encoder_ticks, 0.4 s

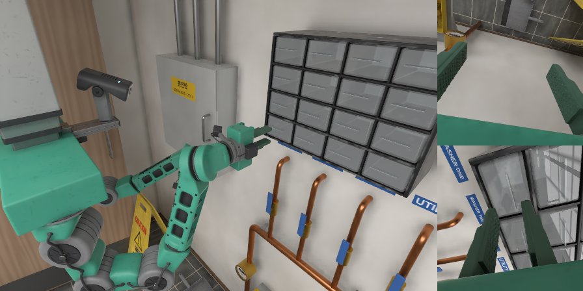R joints 34 10 68 87 63 -93 109, 512 -420 1442, 100 0 0, 0 0 100, 28. L joints -30 12 59 47 105 165 135, 475 -38 973, 0 0 -100, 0 100 0, 104. Torso joints 583. Camera -10 -825 1755, 56 68 -48, 77 -64 0
2437,2158,2823,3039,2760,995,3289,28,1706,2185,2721,2584,3243,3922,3585,104,583

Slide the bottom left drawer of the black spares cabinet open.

2416,2166,2826,3013,2733,1017,3276,14,1706,2185,2712,2592,3248,3917,3589,104,586
